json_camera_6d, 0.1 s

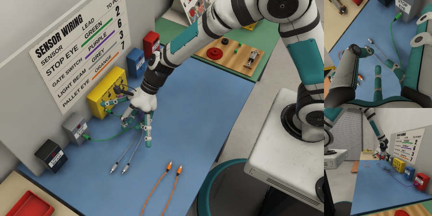R -113 60 971, -45 80 40, 52 -13 85, 42, tips 0 -29 147, 113 -37 129, 17 23 147, -17 24 147, -113 -37 129. Base. Camera 958, -1 -58 -82
{"arm": {"position": [-0.113, 0.060, 0.971], "rotation": [-0.727, -0.587, 0.355, 0.518, -0.131, 0.845], "gripper": 0.042, "thumb": [0.000, -0.029, 0.147], "index": [0.113, -0.037, 0.129], "middle": [0.017, 0.023, 0.147], "ring": [-0.017, 0.024, 0.147], "little": [-0.113, -0.037, 0.129]}, "base": [0.000, 0.000, 0.000]}

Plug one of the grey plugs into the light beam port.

{"arm": {"position": [-0.127, 0.086, 0.969], "rotation": [-0.766, -0.539, 0.349, 0.467, -0.094, 0.879], "gripper": 0.042, "thumb": [0.000, -0.029, 0.147], "index": [0.113, -0.036, 0.129], "middle": [0.017, 0.023, 0.147], "ring": [-0.018, 0.024, 0.146], "little": [-0.112, -0.037, 0.129]}, "base": [0.000, 0.000, 0.000]}
